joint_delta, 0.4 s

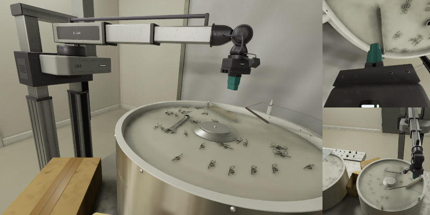R joints -9 217 209 0 -90 50, 868 123 368, 0 0 -100, -67 -75 0, 0. Torso joints 761. Camera 947 -577 463, -47 83 -29, 86 50 5

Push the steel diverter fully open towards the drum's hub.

T456
